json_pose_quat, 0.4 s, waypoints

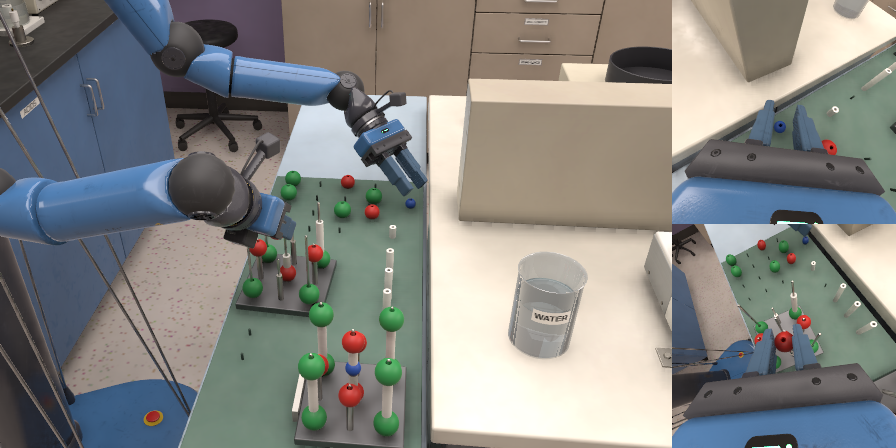R 512 -79 153, 17 69 -70, 97 -25 0, 26. L 687 220 64, 65 -50 -57, -61 -79 0, 29. Base. Camera 752 -860 714, -16 81 -57, 98 18 -2
{"right": {"position": [0.512, -0.079, 0.153], "rotation": [0.237, -0.730, -0.565, -0.303], "gripper": 0.026}, "left": {"position": [0.687, 0.220, 0.064], "rotation": [0.149, 0.839, -0.285, 0.438], "gripper": 0.029}, "base": [0.000, 0.000, 0.000]}

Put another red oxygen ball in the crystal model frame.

{"right": {"position": [0.512, -0.087, 0.131], "rotation": [0.234, -0.731, -0.564, -0.303], "gripper": 0.017}, "left": {"position": [0.688, 0.220, 0.064]}}
